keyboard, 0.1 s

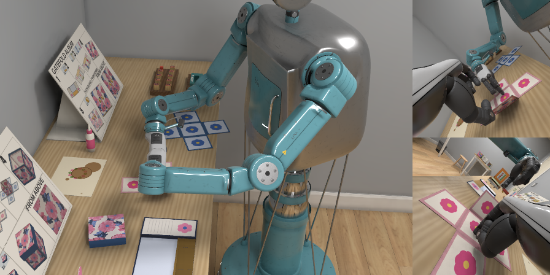R -115 1027 1378, 1 96 -27, 6 -27 -96, 0, tips 21 44 80, 17 47 124, 6 44 75. L -107 930 1262, -4 88 47, 6 48 -88, 23, tips 17 -21 107, 16 -74 109, 6 -44 75. Base. Camera 1040, 2 54 84, 100 -3 0

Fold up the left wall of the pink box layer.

L> z33 thumb -1 12 5 index 1 -10 3 middle -1 -18 19
